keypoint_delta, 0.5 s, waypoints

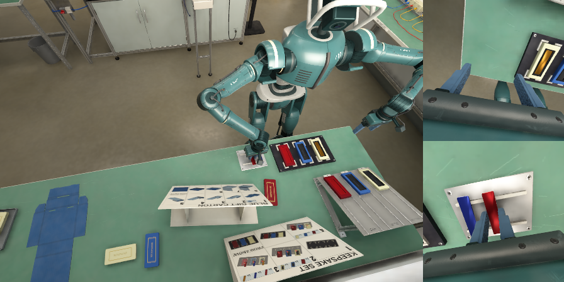R 233 965 416, 0 100 0, -97 0 -24, 19. L 785 823 508, 0 100 0, -98 0 -20, 82. Base. Camera 990, 1 88 47, 100 -1 0

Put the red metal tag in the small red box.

R568461505491500495510500501 L500500500 B500500500
